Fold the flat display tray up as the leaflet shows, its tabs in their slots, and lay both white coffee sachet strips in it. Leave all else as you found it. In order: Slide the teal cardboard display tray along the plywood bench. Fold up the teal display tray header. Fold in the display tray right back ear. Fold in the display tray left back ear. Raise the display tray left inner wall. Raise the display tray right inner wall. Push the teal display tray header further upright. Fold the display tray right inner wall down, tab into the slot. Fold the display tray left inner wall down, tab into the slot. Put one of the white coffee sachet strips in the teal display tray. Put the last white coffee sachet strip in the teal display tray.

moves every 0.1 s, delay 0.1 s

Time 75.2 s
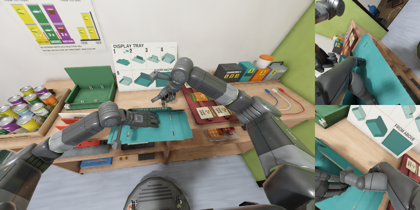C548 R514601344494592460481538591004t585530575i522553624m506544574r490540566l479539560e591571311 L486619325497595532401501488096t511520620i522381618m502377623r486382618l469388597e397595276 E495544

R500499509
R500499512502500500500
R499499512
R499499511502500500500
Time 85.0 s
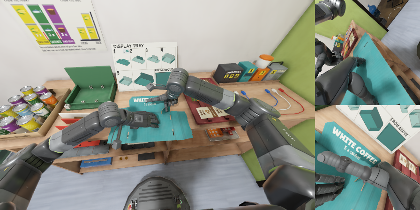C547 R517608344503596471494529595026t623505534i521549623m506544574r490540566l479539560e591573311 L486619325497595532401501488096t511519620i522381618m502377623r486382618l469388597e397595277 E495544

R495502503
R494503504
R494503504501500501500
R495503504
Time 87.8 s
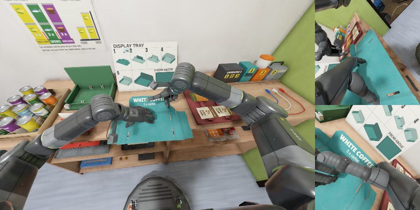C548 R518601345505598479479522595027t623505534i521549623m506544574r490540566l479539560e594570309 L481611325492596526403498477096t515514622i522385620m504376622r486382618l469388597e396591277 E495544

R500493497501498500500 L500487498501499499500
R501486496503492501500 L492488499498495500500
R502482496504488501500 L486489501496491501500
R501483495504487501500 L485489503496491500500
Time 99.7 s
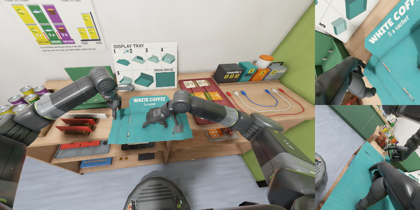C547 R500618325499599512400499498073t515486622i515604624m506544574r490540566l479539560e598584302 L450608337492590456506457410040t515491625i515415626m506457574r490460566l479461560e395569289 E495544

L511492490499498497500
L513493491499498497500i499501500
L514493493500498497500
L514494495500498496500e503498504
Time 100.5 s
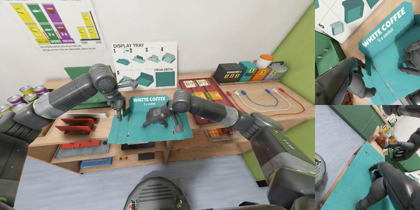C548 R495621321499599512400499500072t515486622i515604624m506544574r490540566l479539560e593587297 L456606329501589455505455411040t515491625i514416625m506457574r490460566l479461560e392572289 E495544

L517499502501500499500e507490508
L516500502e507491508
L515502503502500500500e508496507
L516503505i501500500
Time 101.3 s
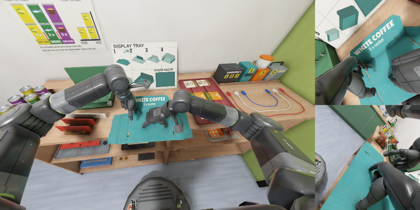C548 R500618325499599512400499498072t515487622i515604624m506544574r490540566l479539560e598584302 L472605335502591458506457410039t515491625i516417626m506457574r490460566l479461560e405567297 E495544

L508505508
L507505507
L505504506501500500500
L503503504i499499500
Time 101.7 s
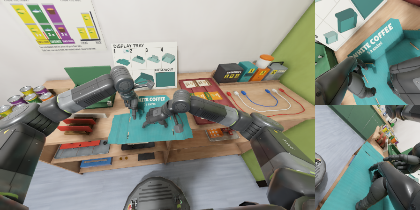C548 R500618325499599512400499498072t515487622i515604624m506544574r490540566l479539560e598584302 L475607338502591459506459409039t515491625i516416625m506457574r490460566l479461560e408568299 E495544

L502502503
hold
hold
hold
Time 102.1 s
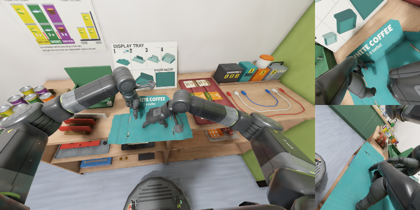C548 R500618325499599512400499498072t515487622i515604624m506544574r490540566l479539560e598584302 L476608339502591459506459409040t515491625i515416625m506457574r490460566l479461560e408568299 E495544

hold
Li500499501
L499499500
hold
Li501501500
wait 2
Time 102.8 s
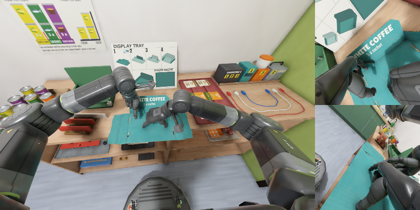C548 R500618325499599512400499498072t515487622i515604624m506544574r490540566l479539560e598584302 L476608339502591459506459409040t515491625i515415626m506457574r490460566l479461560e408568299 E495544

Ri501487503
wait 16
Li499500500
hold
hold
L500500501
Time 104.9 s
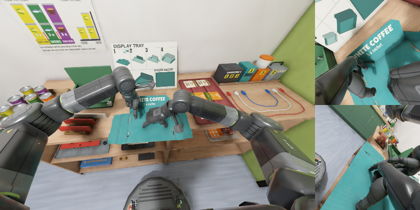C548 R500618325499599512400499498072t515487622i515604624m506544574r490540566l479539560e598584302 L476608339502591459506459409039t515491625i515416626m506457574r490460566l479461560e408568299 E495544

hold
hold
Li501499500
hold
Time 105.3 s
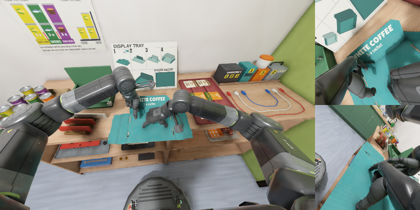C548 R500618325499599512400499498072t515487622i515604624m506544574r490540566l479539560e598584302 L476608339502591459506459409039t515491625i515416626m506457574r490460566l479461560e408568299 E495544

Li501499499
hold
hold
L495491498501500500500
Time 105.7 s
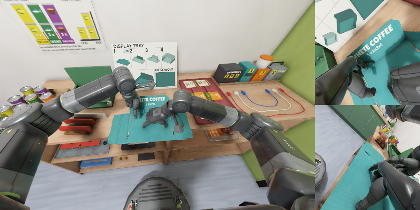C548 R500618325499599512400499498072t515487622i515604624m506544574r490540566l479539560e598584302 L476608339502591459506459409040t515491625i516416625m506457574r490460566l479461560e408568299 E495544

L490482497502500500500i499499500
L485477497504501500500
L484478496504503500500i500500501
L484479494506507499500
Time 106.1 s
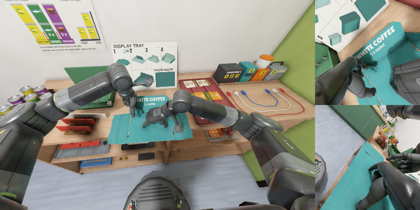C548 R500618325499599512400499498072t515487622i515604624m506544574r490540566l479539560e598584302 L472602338502593463505463407040t515491625i515415625m506457574r490460566l479461560e403565297 E495544

L484479492508511499500
L483480491509514500500
L484482490509515500500
L488489489510514498500
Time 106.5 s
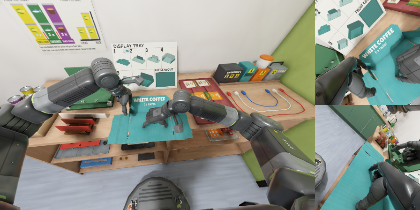C548 R500618325499599512400499498072t515487622i515604624m506544574r490540566l479539560e598584302 L465594336498596473491473404040t515491625i515415626m506457574r490460566l479461560e395562291 E495544

L490497487510513497500
L492502486510513496500
L493503486511513496500
L493503487511513496500
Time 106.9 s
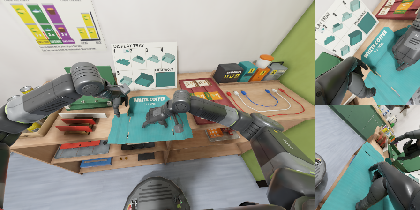C548 R500618325499599512400499498072t515487622i515604624m506544574r490540566l479539560e598584302 L461593331498599487473487405040t515491625i515415626m506457574r490460566l479461560e386564281 E495544

L493503487510513496500
L492503487510513496500
L492504486510513496500
L491504487511513496500
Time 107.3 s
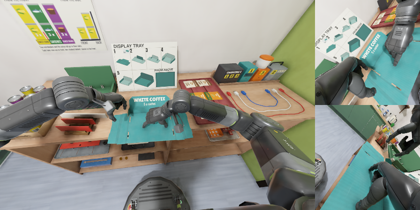C548 R500618325499599512400499498072t515487622i515604624m506544574r490540566l479539560e598584302 L458594326503600503454504411040t515491625i515416626m506457574r490460566l479461560e377566269 E495544

Ri502488503 L491504487511513496500
L492503487511513496500
L493503487510513496500
Ri502488503 L493504487510513496500
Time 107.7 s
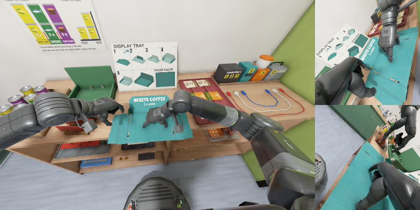C548 R500618325499599512400499498072t515487622i515603624m506544574r490540566l479539560e598584302 L455596322510598517440519423040t515491625i515416626m506457574r490460566l479461560e370564253 E495544

L492505488510513496500
L492505488511513495500
L492505488510513495500
L493506488509514495500
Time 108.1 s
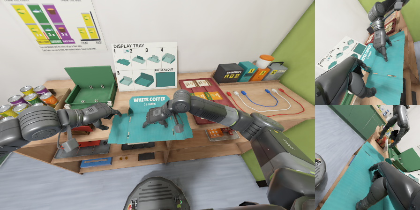C547 R500618325499599512400499498072t515487622i515603624m506544574r490540566l479539560e598584303 L452597317519594528429533438040t515491625i515416626m506457574r490460566l479461560e367559239 E495544

L493508489508514495500
L493509492507512495500
L493509494506511495500
L494509494505511495500
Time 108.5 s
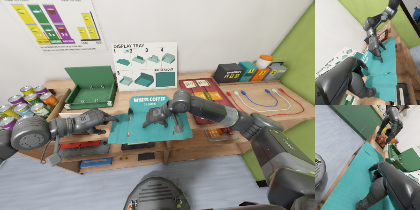C548 R498621320499599512400499498072t515487622i515603624m506544574r490540566l479539560e596587298 L448603308530589533423544454040t515491625i515416626m506457574r490460566l479461560e364557226 E495544

L494510494505512495500
Rt502505501 L494510494505512494500
L493510493506513494500
L493510493506514493500
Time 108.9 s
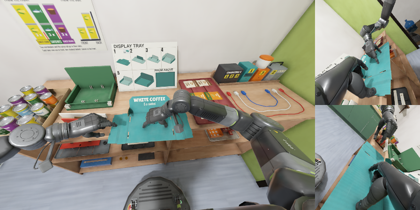C548 R498621320499599512400499498072t515487622i515603624m506544574r490540566l479539560e596587298 L446607306542584533420552470040t515491625i515416626m506457574r490460566l479461560e364557224 E495544

L495509494506512494500
L497508495504509495500e501509501
L498506496503507497500e501512499
L497506497503507497500e501513499
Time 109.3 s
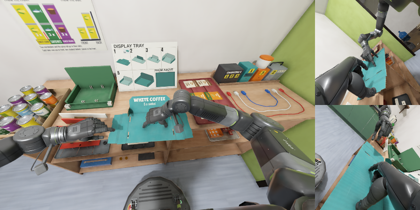C548 R498621320499599512400499498072t515487622i515603624m506544574r490540566l479539560e596587298 L444610303552579532421559484040t515491625i515416626m506457574r490460566l479461560e364560225 E495544

L498509498502505498500e502514500
L502517500501503499500
L504519502
L503513503
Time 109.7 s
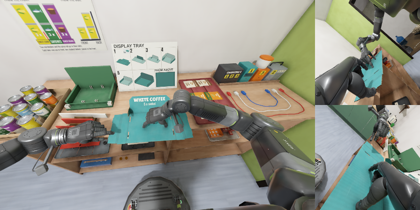C548 R498621320499599512400499498071t515487622i515603624m506544574r490540566l479539560e596587298 L444616303556577531422561489040t515491625i515416626m506457574r490460566l479461560e365566225 E495544

hold
hold
L501499500
hold
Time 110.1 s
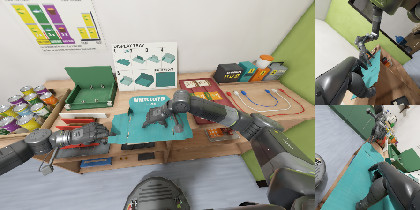C548 R498621320499599512400499498071t515487622i515603624m506544574r490540566l479539560e596587298 L444617303556577531421561489040t515491625i515416626m506457574r490460566l479461560e365567225 E495544

hold
hold
hold
hold
Rt502505501
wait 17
Rt503505501
hold
hold
hold
hold
hold
hold
hold
hold
hold
hold
hold
hold
hold
hold
L503504502
L505509502
L509509503
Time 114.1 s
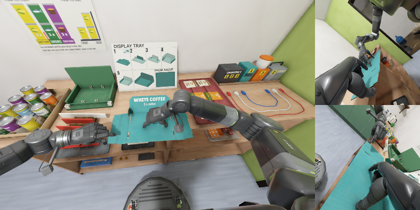C548 R498621320499599512400499498071t515487622i515603624m506544574r490540566l479539560e596587298 L445618303556577531421561489040t515491625i515416626m506457574r490460566l479461560e366569226 E495544

L511506502e503514502
L513502502e503514501
L513501502e503512501
L509496502e502507500
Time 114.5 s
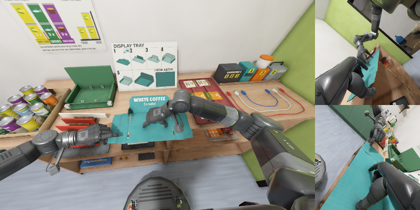C548 R498621320499599512400499498071t515487622i515603624m506544574r490540566l479539560e596587298 L449620304556577531421561489040t515491625i515416626m506457574r490460566l479461560e367574226 E495544

L504493501e500500499
Ri502488503 L501490500e498495497
L500488500499500501500e498493499
Rt502505501 L501487500e498492500
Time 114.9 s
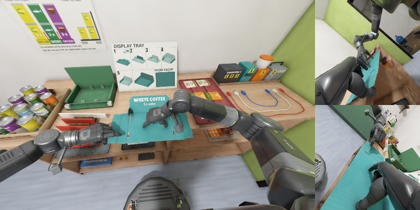C548 R498621320499599512400499498071t515487622i515603624m506544574r490540566l479539560e596587298 L450617304555577531421561489040t515491625i515416626m506457574r490460566l479461560e367573226 E495544

L503486501499501502500
L505485501498502502500
L506484501498502503500
L507484501498502503500t500498500
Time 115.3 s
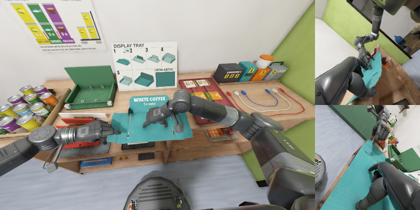C548 R498621320499599512400499498071t515487622i515603624m506544574r490540566l479539560e596586298 L451612304554579529420559489041t515492625i515416626m506457574r490460566l479461560e366570227 E495544

L508484502498502503500
L509484502498502503500
L511484501498502503500t499497499
L513485501498501503500
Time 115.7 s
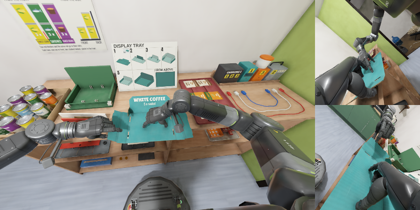C548 R498621320499599512400499498071t515487622i515603624m506544574r490540566l479539560e596586298 L454606304551582525417555490041t516492625i515416626m506457574r490460566l479461560e366570230 E495544

L514487501498501503500t499496499
L515488502498502503500
L515490502498502503500t500495500
L516491502498502502500
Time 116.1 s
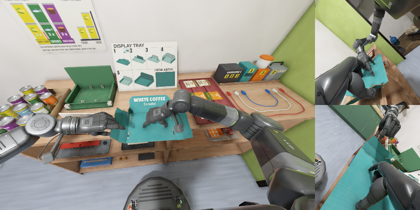C548 R498621320499599512400499498071t515487622i515603624m506544574r490540566l479539560e596586298 L459602304548585522415551491041t515492624i515416626m506457574r490460566l479461560e367572235 E495544

L515493501498502502500
L515495501498502502500
L514496502499501502500t500496501
L513497502499501502500
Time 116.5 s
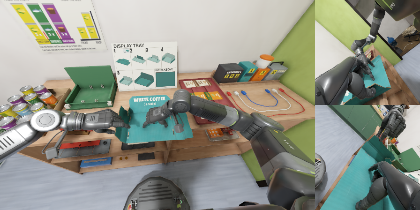C548 R498621320499599512400499498071t515487622i515603624m506544574r490540566l479539560e596587298 L464600304547586519413549491040t514491624i515416626m506457574r490460566l479461560e369575240 E495544

L511498501499501502500t501496501
L507499501
hold
Rt503505501 Lt501498500
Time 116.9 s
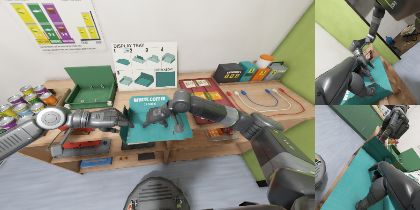C548 R498621320499599512400499498071t515487622i515603624m506544574r490540566l479539560e596586298 L467599305545588518412547492038t514489625i515416626m506457574r490460566l479461560e370576243 E495544

Lt501499500
hold
Lt501500500
hold
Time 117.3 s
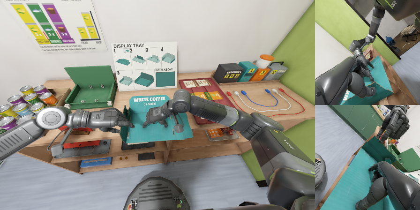C548 R498621320499599512400499498071t515487622i515603624m506544574r490540566l479539560e596586298 L467599305545588518412547492038t515489625i515416626m506457574r490460566l479461560e370576243 E495544

hold
hold
L502500501t502499499
L504500501499500499500t502500499
L507499502499501499500
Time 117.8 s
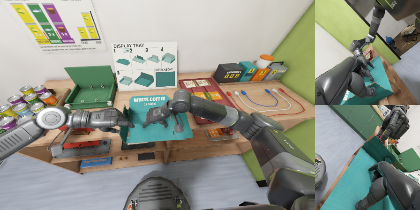C548 R498621320499599512400499498071t515487622i515603624m506544574r490540566l479539560e596586298 L467599305545588518412547492039t515490624i515416626m506457574r490460566l479461560e370577244 E495544

L508499501499501500500
L507500501
Rt503505501 L506500500499501501500t501498501
Ri501488503 L506500500t501497501
